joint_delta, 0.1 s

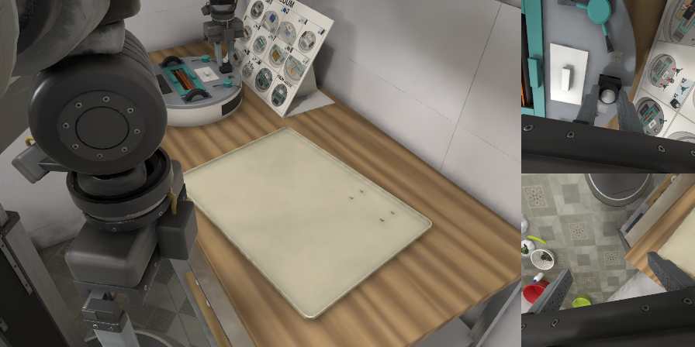R joints 107 25 -97 143 -77 9 -152, 349 -167 335, 0 0 -100, 0 100 0, 110. L joints 51 91 -105 62 -39 23 17, 184 806 107, 0 0 -100, 82 57 0, 26. Torso joints 877. Base. Camera 478 -370 668, -12 76 -64, 99 16 0

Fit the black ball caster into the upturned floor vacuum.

L499499500500501500495474 B500500500
